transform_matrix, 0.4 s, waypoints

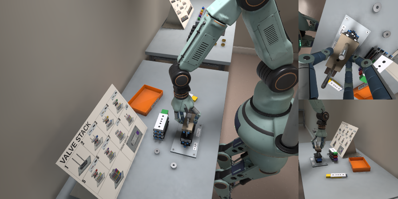R 309 162 125, -11 0 -99, 99 -1 -11, 25, tips 0 -49 145, 4 4 147, -5 4 147. Base. Camera 208 827 887, 27 -68 -68, -95 -31 -6
matrix: 0.007 0.993 -0.114 0.309 1.000 -0.007 0.001 0.162 0.001 -0.114 -0.993 0.125; gripper: 0.025; thumb: 0.000 -0.049 0.145; index: 0.004 0.004 0.147; middle: -0.005 0.004 0.147
base: 0.000 0.000 0.000

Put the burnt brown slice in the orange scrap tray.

matrix: 0.015 0.993 -0.114 0.320 1.000 -0.015 0.003 0.156 0.001 -0.114 -0.994 0.234; gripper: 0.048; thumb: 0.000 -0.003 0.128; index: -0.040 -0.023 0.088; middle: 0.040 -0.023 0.088
